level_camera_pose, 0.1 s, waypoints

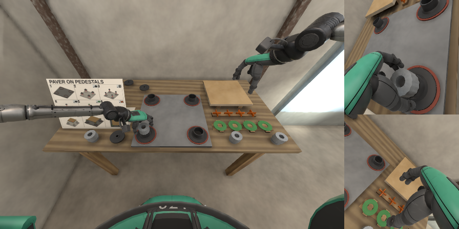R 290 264 405, 0 100 0, -18 0 98, 84, tips 15 -3 125, 24 96 126, 6 97 125, -10 40 66, -21 40 59. L -156 519 361, 0 100 0, -78 0 -62, 76, tips 14 -1 125, 23 -92 126, 7 -93 125, -10 -40 66, -21 -39 60. Base. Head 0 45. Camera 589, 0 75 66, 100 0 0
R572566351500600500482500598084t500500500i500500500m500500500r500500500l500500500 L461630340500600500422500438076t500500500i500500500m500500500r500500500l500500500 B500500500 E500500

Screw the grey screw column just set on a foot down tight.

R572566351500600500481500598084r500500499 L461630340500600500437500423076m500499500 E502500
